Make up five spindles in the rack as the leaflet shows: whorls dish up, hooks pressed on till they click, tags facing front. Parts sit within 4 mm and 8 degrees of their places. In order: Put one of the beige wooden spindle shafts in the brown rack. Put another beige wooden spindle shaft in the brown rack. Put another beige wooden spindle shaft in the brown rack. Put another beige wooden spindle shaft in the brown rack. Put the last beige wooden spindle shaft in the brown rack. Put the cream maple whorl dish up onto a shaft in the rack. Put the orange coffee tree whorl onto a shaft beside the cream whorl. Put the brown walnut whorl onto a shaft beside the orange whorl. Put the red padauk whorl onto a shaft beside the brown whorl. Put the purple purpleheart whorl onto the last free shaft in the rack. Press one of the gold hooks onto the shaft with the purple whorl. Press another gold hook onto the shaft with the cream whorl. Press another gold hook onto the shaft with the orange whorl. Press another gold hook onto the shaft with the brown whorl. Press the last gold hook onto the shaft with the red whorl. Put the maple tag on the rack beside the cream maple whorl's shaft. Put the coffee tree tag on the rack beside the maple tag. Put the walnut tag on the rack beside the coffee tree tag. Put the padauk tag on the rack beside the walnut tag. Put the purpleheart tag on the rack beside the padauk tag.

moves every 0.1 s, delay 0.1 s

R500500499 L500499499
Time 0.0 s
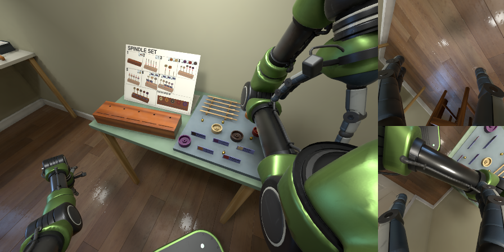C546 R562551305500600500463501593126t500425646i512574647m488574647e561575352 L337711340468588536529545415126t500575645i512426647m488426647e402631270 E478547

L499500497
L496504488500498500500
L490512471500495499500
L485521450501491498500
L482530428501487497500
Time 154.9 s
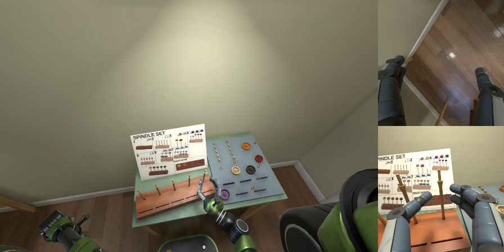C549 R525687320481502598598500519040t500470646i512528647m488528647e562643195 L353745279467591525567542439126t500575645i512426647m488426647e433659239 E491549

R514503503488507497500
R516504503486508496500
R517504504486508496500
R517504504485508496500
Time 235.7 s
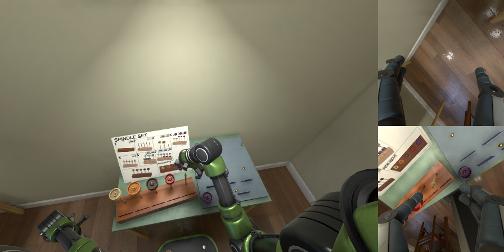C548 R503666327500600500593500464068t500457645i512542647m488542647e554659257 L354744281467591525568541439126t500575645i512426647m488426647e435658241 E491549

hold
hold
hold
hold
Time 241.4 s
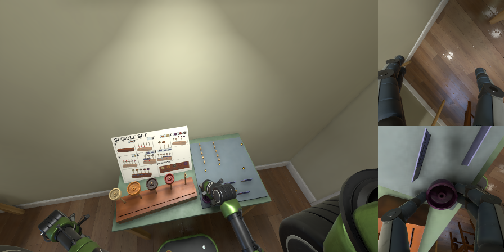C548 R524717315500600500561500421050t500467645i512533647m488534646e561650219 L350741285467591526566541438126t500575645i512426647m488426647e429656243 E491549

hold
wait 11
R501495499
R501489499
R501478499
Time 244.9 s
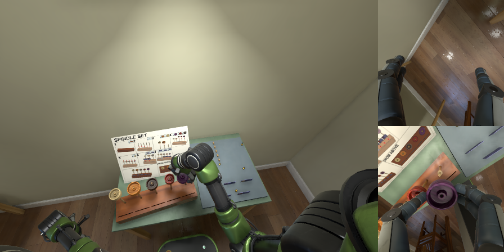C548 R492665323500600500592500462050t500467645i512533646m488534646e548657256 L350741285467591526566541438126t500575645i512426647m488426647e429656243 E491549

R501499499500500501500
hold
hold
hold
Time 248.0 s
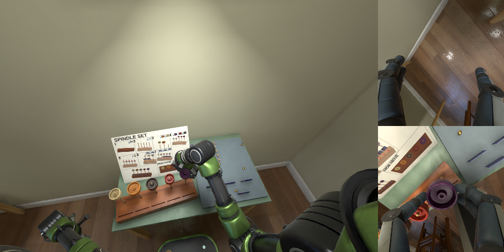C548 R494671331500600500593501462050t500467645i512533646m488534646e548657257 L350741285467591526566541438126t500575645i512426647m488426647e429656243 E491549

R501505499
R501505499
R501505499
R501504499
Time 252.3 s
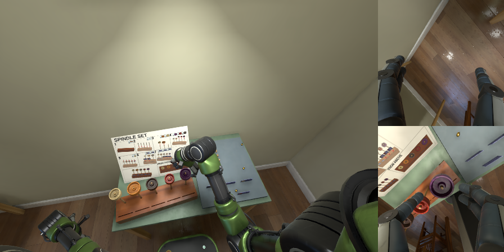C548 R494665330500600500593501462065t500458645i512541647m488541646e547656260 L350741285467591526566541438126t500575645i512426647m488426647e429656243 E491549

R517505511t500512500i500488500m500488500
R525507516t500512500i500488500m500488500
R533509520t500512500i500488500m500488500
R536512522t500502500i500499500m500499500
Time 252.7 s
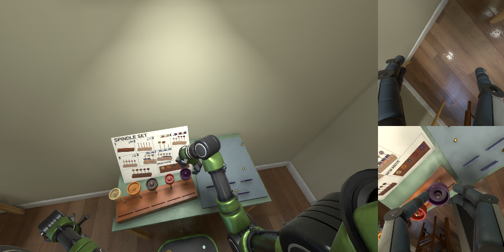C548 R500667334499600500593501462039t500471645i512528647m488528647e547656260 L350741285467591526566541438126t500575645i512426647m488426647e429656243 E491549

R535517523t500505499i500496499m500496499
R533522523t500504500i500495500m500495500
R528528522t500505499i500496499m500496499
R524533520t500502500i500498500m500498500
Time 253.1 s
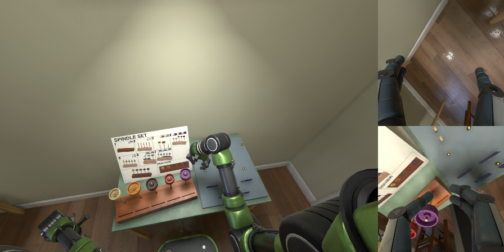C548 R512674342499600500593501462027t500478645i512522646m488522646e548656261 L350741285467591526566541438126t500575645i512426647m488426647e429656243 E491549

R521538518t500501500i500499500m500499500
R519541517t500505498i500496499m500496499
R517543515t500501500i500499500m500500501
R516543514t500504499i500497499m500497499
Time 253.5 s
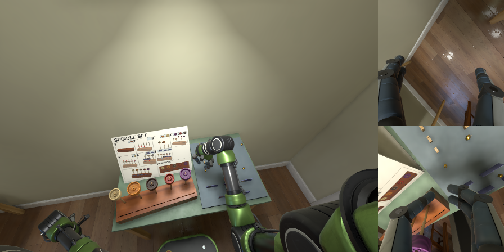C548 R519687349499600500593501462021t500481644i512519646m488519646e549656261 L350741285467591526566541438126t500575645i512426647m488426647e429656243 E491549

R515543514t500499501i500500501m500501500
R514542513t500503499i500497499m500497499
R509540509t500499501i500501501m500500501
R505536505t500503500i500498500m500497500
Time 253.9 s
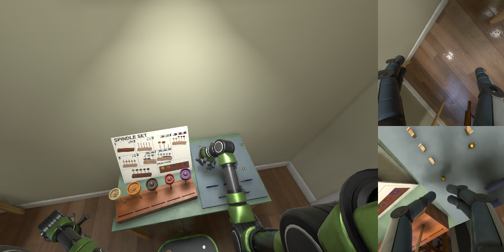C548 R524702354499600500593500462018t500483644i512518646m488518646e550656262 L350741285467591526566541438126t500575645i512426647m488426647e429656243 E491549

R502528501t500497501i500501501m500501501
R501519500t500497501
R501510499
Ri500501500
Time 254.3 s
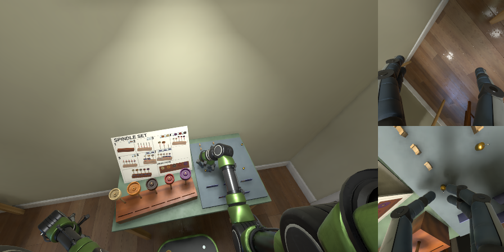C548 R524711355500600500593500462020t500481645i512518646m488518646e550656262 L350741285467591526566541438126t500575645i512426647m488426647e429656243 E491549

hold
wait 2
R500501498
R500503498
R500505497
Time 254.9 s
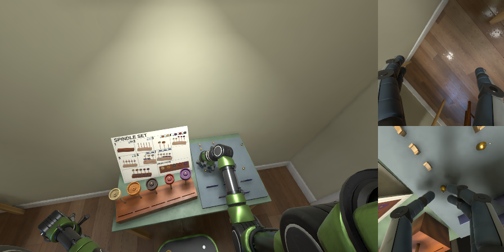C548 R524712355500600500593501462022t500480645i512519646m488519647e550656262 L350741285467591526566541438126t500575645i512426647m488426647e429656243 E491549

R501506498
R501507499
R501507500
R501506500
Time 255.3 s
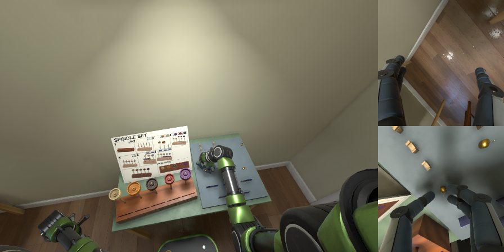C548 R524714354500600500593501462022t500480645i512519646m488519647e550656261 L350741285467591526566541438126t500575645i512426647m488426647e429656243 E491549

R501505500
R501504499
R501503499
R501503499
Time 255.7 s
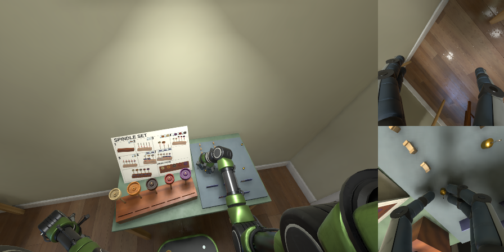C548 R524716354500600500593501462022t500480645i512519646m488519647e550656261 L350741285467591526566541438126t500575645i512426647m488426647e429656243 E491549

R500503499
hold
R500502499
hold
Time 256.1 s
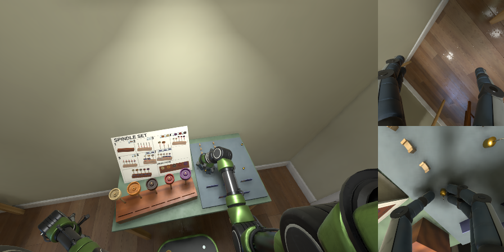C548 R524717354499600500593501462022t500480645i512519646m488519647e550656262 L350741285467591526566541438126t500575645i512426647m488426647e429656243 E491549

R501501498
R501501499
hold
R501499499
hold
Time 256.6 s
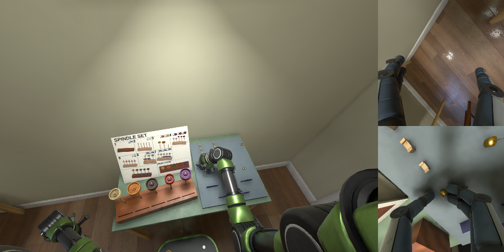C548 R524718354499600500593501462022t500480645i512519646m488519647e550656262 L350741285467591526566541438126t500575645i512426647m488426647e429656243 E491549

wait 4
R501500501t500503500i500497500m500497500
R501500502t500505500i500495500m500495500
Rt500505500m500495500
R501500501t500505500i500495500m500495500
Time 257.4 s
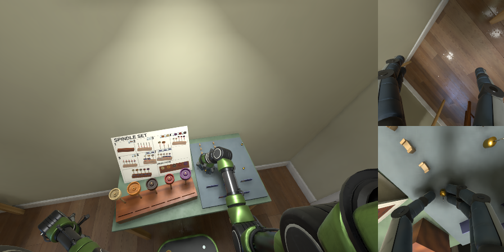C548 R524718355499600500593501462017t500482645i512517647m488517647e550656262 L350741285467591526566541438126t500575645i512426647m488426647e429656243 E491549

Rt500505500i500495500m500495500
Rt500505500i500495500m500495500
Rt500505500i500495500m500495500
Rt500505500i500495500m500495500
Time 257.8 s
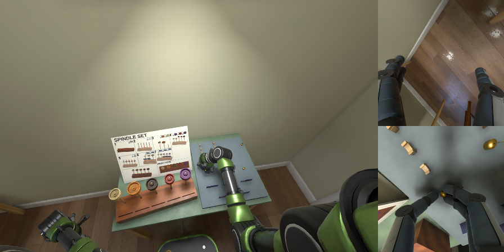C548 R524718355499600500593501462006t500488646i512511647m488511647e550656262 L350741285467591526566541438126t500575645i512426647m488426647e429656243 E491549

Rt500501500i500495500m500494500
Rt500503499i500498499m500498499
Rt500504498m500498498
Rt500504498i500499498
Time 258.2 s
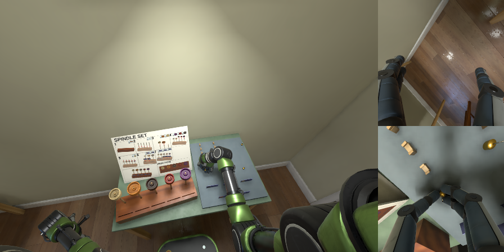C548 R525717355499600500593501462002t500489646i512508647m488508647e550656262 L350741285467591526566541438126t500575645i512426647m488426647e429656243 E491549

hold
hold
hold
hold
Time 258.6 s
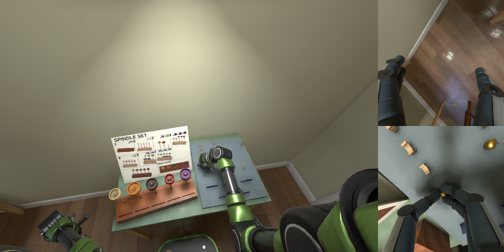C548 R525718355499600500593501462001t500491645i512509646m488509646e550656262 L350741285467591526566541438126t500575645i512426647m488426647e429656243 E491549

hold
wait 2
R501497499
R502493500
R501485500
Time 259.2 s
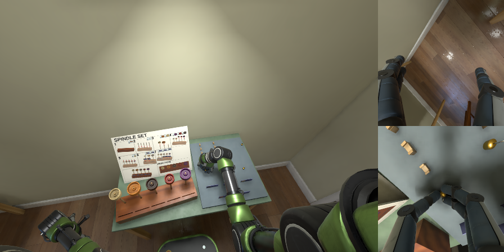C548 R525717355499600500593501462001t500491645i512509646m488509646e550656262 L350741285467591526566541438126t500575645i512426647m488426647e429656243 E491549

R500478499
R498470496
R495465493
R492462489
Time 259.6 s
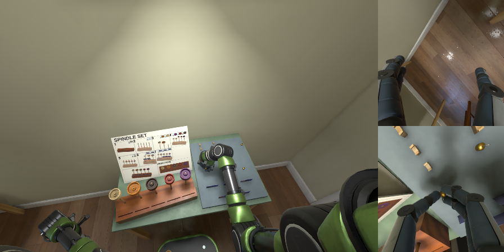C548 R524710355499600501593501462001t500491645i512509646m488509646e550656262 L350741285467591526566541438126t500575645i512426647m488426647e429656243 E491549

R490461485
R488461483
R487461483
R486461484
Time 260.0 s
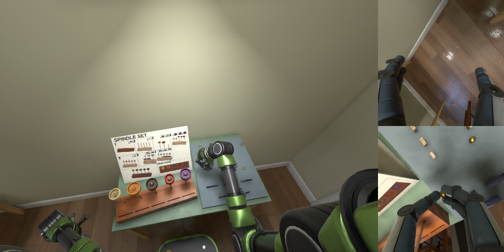C548 R520696350500600501593501462001t500491645i512509646m488509646e550656259 L350741285467591526566541438126t500575645i512426647m488426647e429656243 E491549

R486461484
R486461484
R486462483
R486462483
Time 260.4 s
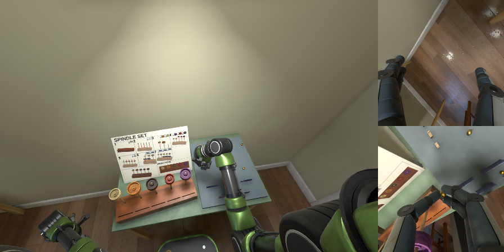C548 R515683345500600501593501462001t500491645i512509646m488509646e550657258 L350741285467591526566541438126t500575645i512426647m488426647e429656243 E491549

R486462482
R485464482
R483469482
R480478480
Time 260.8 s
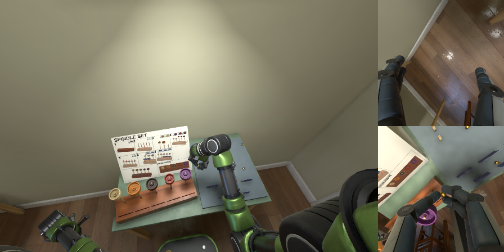C548 R510670339500600501593501462001t500491645i512509646m488508646e549656259 L350741285467591526566541438126t500575645i512426647m488426647e429656243 E491549

R477487478
R477495478
R480499480
R485500485
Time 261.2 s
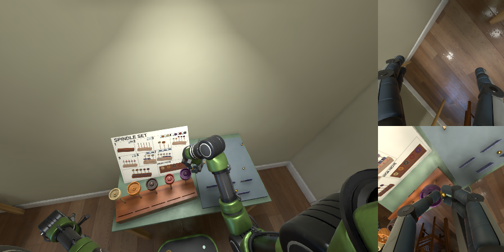C548 R502666332500600501593500462001t500491645i512509646m488508646e548656258 L350741285467591526566541438126t500575645i512426647m488426647e429656243 E491549

R491500489
R495500494
R499500497
hold
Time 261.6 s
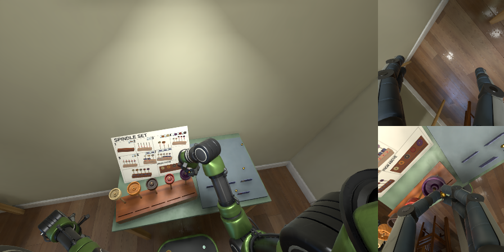C548 R498666329500600500592500462001t500491645i512509646m488508646e548657257 L350741285467591526566541438126t500575645i512426647m488426647e429656243 E491549

hold
R500500500
R498501501
R494502502
R492503503
R490504503
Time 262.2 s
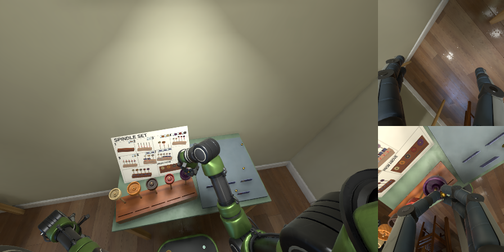C548 R497667330500600500592501462001t500491645i512509646m488508646e548657257 L350741285467591526566541438126t500575645i512426647m488426647e429656243 E491549

R491505503
R494505502
R498504501
hold
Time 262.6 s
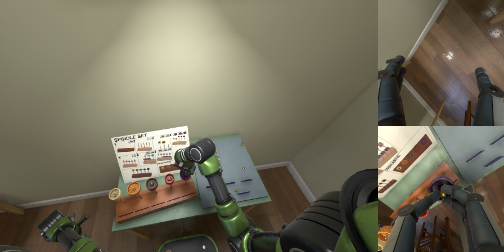C548 R494669331500600500592500462001t500491645i512509646m488508646e547656259 L350741285467591526566541438126t500575645i512426647m488426647e429656243 E491549

hold
R501500499
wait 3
R501500499
R501501499
hold
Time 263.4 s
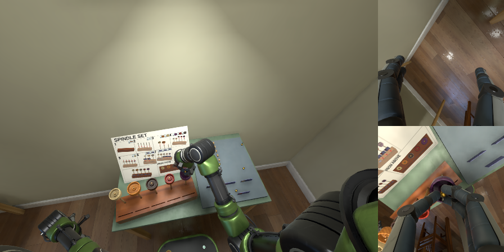C548 R494669331500600500593501462001t500491645i512509646m488508646e547656258 L350741285467591526566541438126t500575645i512426647m488426647e429656243 E491549

R501501499
hold
R501501499
R500501499
R500502499
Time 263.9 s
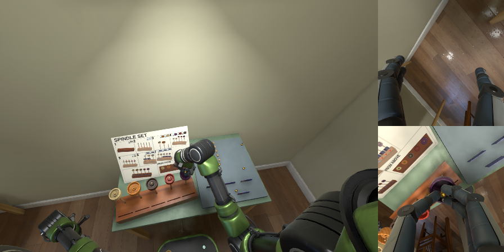C548 R494670331500600500593501462001t500491645i512509646m488508646e547656258 L350741285467591526566541438126t500575645i512426647m488426647e429656243 E491549

hold
R502501499
R502501499
hold
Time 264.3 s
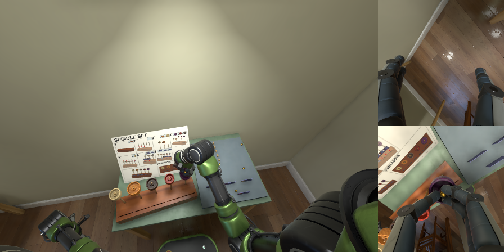C548 R494671331500600500593501462001t500491645i512509646m488508646e548656258 L350741285467591526566541438126t500575645i512426647m488426647e429656243 E491549

hold
R501500499
R501501499
hold
R501501498
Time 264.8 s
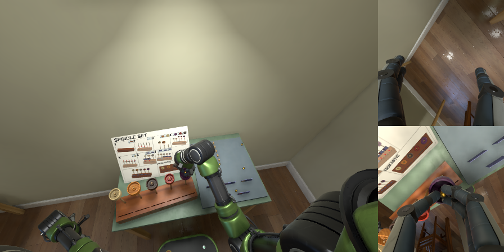C548 R494671331500600500593501462001t500491645i512509646m488508646e548656258 L350741285467591526566541438126t500575645i512426647m488426647e429656243 E491549

hold
R501501499
R501501499
R502501499
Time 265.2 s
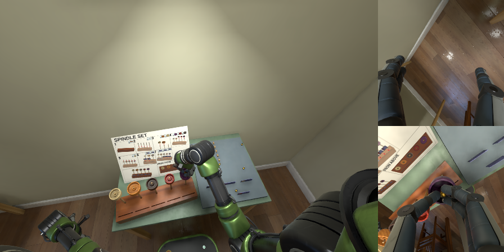C548 R494671331500600500593501462001t500491645i512509646m488508646e548657257 L350741285467591526566541438126t500575645i512426647m488426647e429656243 E491549

R502501499
R502501499
R501502499
hold
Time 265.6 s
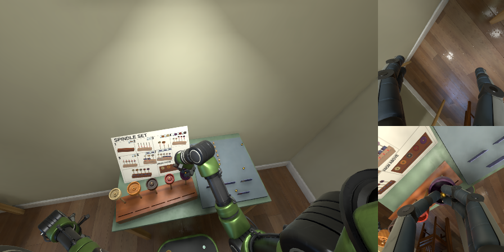C548 R494672331500600500593501462001t500491645i512509646m488508646e548657257 L350741285467591526566541438126t500575645i512426647m488426647e429656243 E491549

R501499499
hold
hold
hold
hold
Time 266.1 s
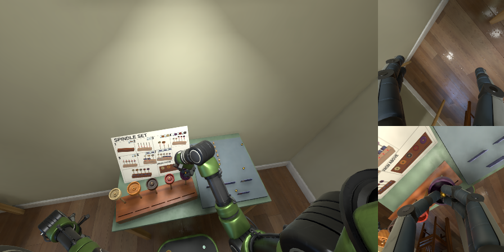C548 R494672331500600500593500462001t500491645i512509646m488508646e548657257 L350741285467591526566541438126t500575645i512426647m488426647e429656243 E491549

hold
R501498499
hold
R501497499
R501497499
hold
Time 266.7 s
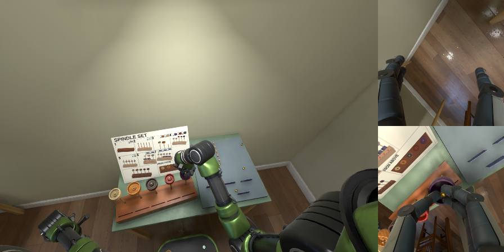C548 R494672331500600500593501462001t500491645i512509646m488508646e548657257 L350741285467591526566541438126t500575645i512426647m488426647e429656243 E491549

hold
hold
R501500500
R501501500
R501502500
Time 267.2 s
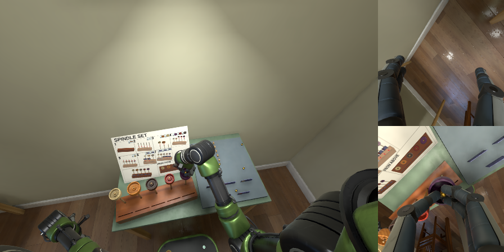C548 R494671331500600500593501462001t500491645i512509646m488508646e548657257 L350741285467591526566541438126t500575645i512426647m488426647e429656243 E491549

R501502499
R501502499
hold
hold
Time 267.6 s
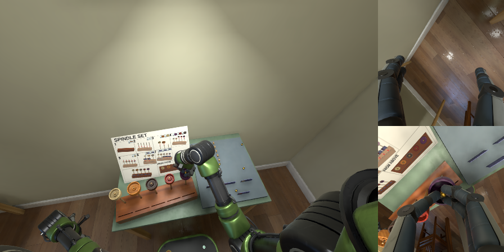C548 R494672331500600500593501462001t500491645i512509646m488508646e548657257 L350741285467591526566541438126t500575645i512426647m488426647e429656243 E491549

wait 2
Rt500499500i500501500m500501500
Rt500497500i500503500m500503500
Rt500496500i500504500m500504500
Ri500503501
Ri500503501m500503501
Ri500501500
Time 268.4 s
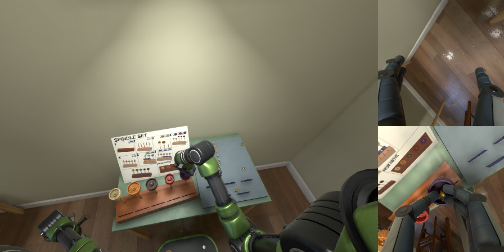C548 R494672331500600500593501462008t500487645i512512646m488512646e548657257 L350741285467591526566541438126t500575645i512426647m488426647e429656243 E491549

Rm500501500
R501498499m500499500
R501496499
R501493499
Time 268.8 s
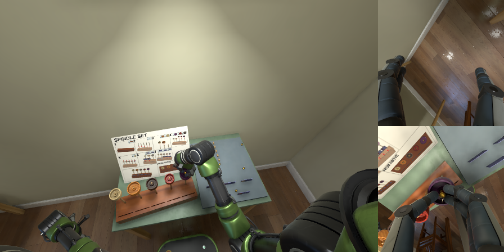C548 R494672331500600500593501462009t500487645i512513646m488513647e548657257 L350741285467591526566541438126t500575645i512426647m488426647e429656243 E491549

R501491499
R501492499
Rm500501500
hold
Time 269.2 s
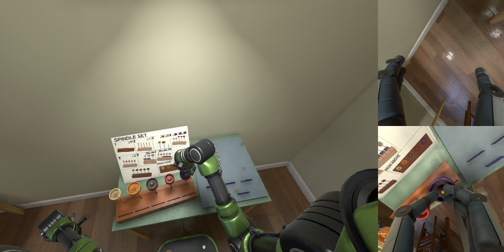C548 R494669331500600500593501462009t500487645i512513646m488512647e547656258 L350741285467591526566541438126t500575645i512426647m488426647e429656243 E491549

R501499500
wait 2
R501498499t500493501i500506501m500506500
R501495499
R501491498t500495500i500505500
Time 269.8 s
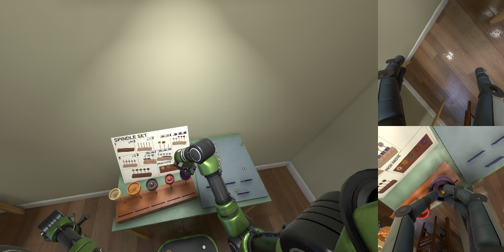C548 R494669331500600500593501462011t500485645i512514646m488514647e547656259 L350741285467591526566541438126t500575645i512426647m488426647e429656243 E491549

R501488498
R501486499
R501484499
R501483499
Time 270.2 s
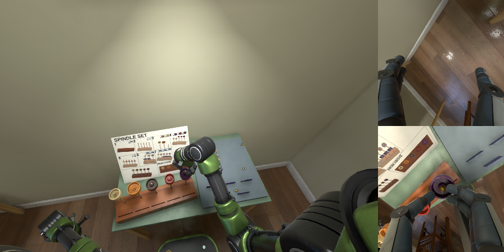C548 R494666331499600500593501462021t500480645i512519646m488519647e546656260 L350741285467591526566541438126t500575645i512426647m488426647e429656243 E491549

R502482500
R506487502
R511492505
R521497510
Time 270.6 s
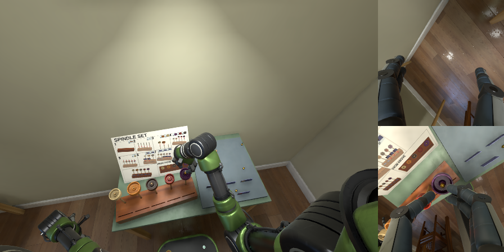C548 R494660331499600501593501462021t500480645i512519646m488519647e545656263 L350741285467591526566541438126t500575645i512426647m488426647e429656243 E491549

R530500516500499499500
R539506521
R543514524500498499500
R545521525500498500500
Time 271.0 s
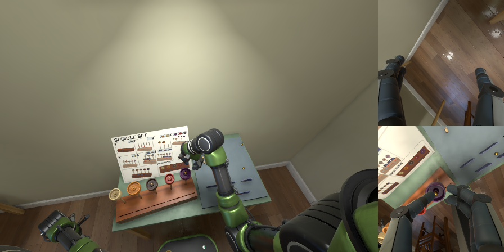C548 R503660336500600500593500463021t500480645i512519646m488519647e546656265 L350741285467591526566541438126t500575645i512426647m488426647e429656243 E491549

R544527524500498500500
R542530525500498500500
R540532526
R539533526501498500500
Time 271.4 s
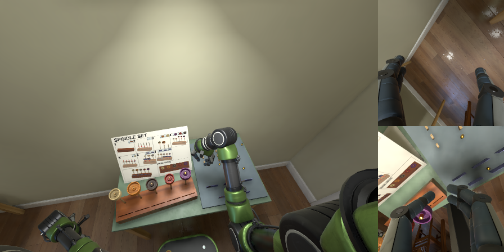C548 R518668344500600500594500465021t500480645i512519646m488519647e549656265 L350741285467591526566541438126t500575645i512426647m488426647e429656243 E491549

R538535524
R538536523501498500500
R537538523
R535539522500498499500
